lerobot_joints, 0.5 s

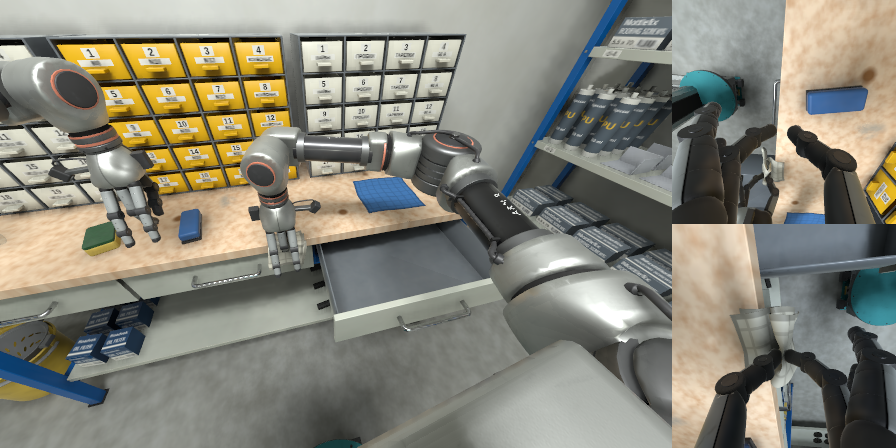R joints 93 20 -89 87 -92 91 73, 552 -43 888, 10 -1 -99, -99 11 -10, 0, tips 0 -10 146, 23 78 145, 0 7 146, -23 87 142. L joints 116 33 -112 72 -64 88 29, 620 208 1006, 0 -6 -100, 99 -11 0, 11, tips 0 13 145, 23 -78 146, 0 -16 148, -23 -78 146. Torso joints 571. Base. Camera 128 -29 1309, 70 -26 -66, -35 -94 0
{"right_j1.pos": 93.5, "right_j2.pos": 19.9, "right_j3.pos": -89.1, "right_j4.pos": 86.8, "right_j5.pos": -92.3, "right_j6.pos": 90.5, "right_j7.pos": 73.3, "right_grip.pos": 0, "right_thumb_x.pos": 0.0, "right_thumb_y.pos": -10.3, "right_thumb_z.pos": 145.7, "right_index_x.pos": 23.0, "right_index_y.pos": 78.0, "right_index_z.pos": 145.0, "right_middle_x.pos": 0.0, "right_middle_y.pos": 7.4, "right_middle_z.pos": 145.5, "right_ring_x.pos": -23.0, "right_ring_y.pos": 86.6, "right_ring_z.pos": 141.6, "left_j1.pos": 116.1, "left_j2.pos": 32.9, "left_j3.pos": -112.3, "left_j4.pos": 72.0, "left_j5.pos": -64.4, "left_j6.pos": 88.4, "left_j7.pos": 28.5, "left_grip.pos": 9, "left_thumb_x.pos": 0.0, "left_thumb_y.pos": 13.0, "left_thumb_z.pos": 145.2, "left_index_x.pos": 23.0, "left_index_y.pos": -77.6, "left_index_z.pos": 146.1, "left_middle_x.pos": 0.0, "left_middle_y.pos": -16.1, "left_middle_z.pos": 147.6, "left_ring_x.pos": -23.0, "left_ring_y.pos": -77.7, "left_ring_z.pos": 146.0, "t1.pos": 571.4, "forward.pos": 0.0, "left.pos": 0.0, "turn_left.pos": 0.0}

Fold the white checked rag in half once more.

{"right_j1.pos": 93.5, "right_j2.pos": 19.9, "right_j3.pos": -89.1, "right_j4.pos": 86.8, "right_j5.pos": -92.3, "right_j6.pos": 90.5, "right_j7.pos": 73.3, "right_grip.pos": 0, "right_thumb_x.pos": 0.0, "right_thumb_y.pos": 2.5, "right_thumb_z.pos": 140.1, "right_index_x.pos": 23.0, "right_index_y.pos": 78.5, "right_index_z.pos": 144.9, "right_middle_x.pos": 0.0, "right_middle_y.pos": -7.8, "right_middle_z.pos": 139.1, "right_ring_x.pos": -23.0, "right_ring_y.pos": 88.7, "right_ring_z.pos": 140.0, "left_j1.pos": 110.2, "left_j2.pos": 33.8, "left_j3.pos": -108.1, "left_j4.pos": 73.7, "left_j5.pos": -60.4, "left_j6.pos": 80.1, "left_j7.pos": 30.1, "left_grip.pos": 5, "left_thumb_x.pos": 0.0, "left_thumb_y.pos": 12.5, "left_thumb_z.pos": 144.7, "left_index_x.pos": 23.0, "left_index_y.pos": -64.4, "left_index_z.pos": 150.8, "left_middle_x.pos": 0.0, "left_middle_y.pos": -11.1, "left_middle_z.pos": 146.6, "left_ring_x.pos": -23.0, "left_ring_y.pos": -64.5, "left_ring_z.pos": 150.6, "t1.pos": 571.4, "forward.pos": 0.1, "left.pos": 0.0, "turn_left.pos": 0.0}
